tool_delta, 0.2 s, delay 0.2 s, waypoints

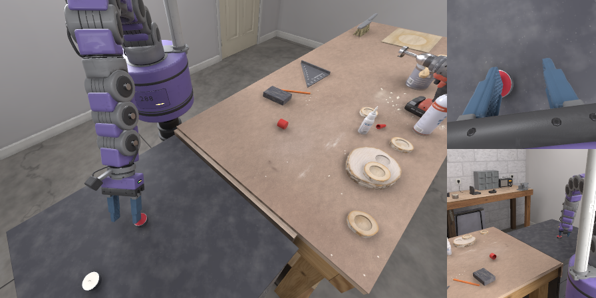R -298 552 257, -5 81 -58, -99 2 11, 53. Base. Camera 1469, -3 74 67, 100 4 0

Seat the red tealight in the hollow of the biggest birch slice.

R506500492499499499501 B500500500
